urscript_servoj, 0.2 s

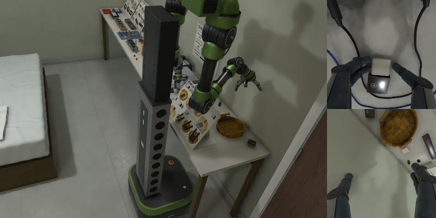R joints -26 -11 127 -41 -76 -111, 484 -115 344, 41 11 -91, -72 65 -24, 126, tips 0 -75 146, 12 74 147, -12 74 147. L joints 54 1 67 15 -105 18, 273 427 21, 4 -1 -100, -28 -96 0, 46, tips 0 32 145, 12 -31 147, -12 -31 146. Torso joints 843. Base. Camera -612 -1136 1208, 35 70 -62, 92 -38 8
servoj([-0.4532, -0.1879, 2.2244, -0.7233, -1.3189, -1.9398]) # right
rq_move(0) # right
set_thumb([0.000, -0.075, 0.146]) # right
set_index([0.012, 0.074, 0.147]) # right
set_middle([-0.012, 0.074, 0.147]) # right
servoj([0.9359, 0.0100, 1.1665, 0.2607, -1.8297, 0.3124]) # left
rq_move(161) # left
set_thumb([0.000, 0.032, 0.145]) # left
set_index([0.012, -0.031, 0.147]) # left
set_middle([-0.012, -0.031, 0.146]) # left
set_torso([0.843])
set_base([0.000, 0.000, 0.0000])

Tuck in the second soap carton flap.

servoj([-0.4527, -0.1872, 2.2235, -0.7229, -1.3186, -1.9401]) # right
servoj([0.9353, 0.0107, 1.1655, 0.2611, -1.8294, 0.3132]) # left
rq_move(141) # left
set_thumb([0.000, 0.037, 0.145]) # left
set_index([0.012, -0.037, 0.147]) # left
set_middle([-0.012, -0.036, 0.146]) # left
set_base([0.000, 0.000, -0.0001])
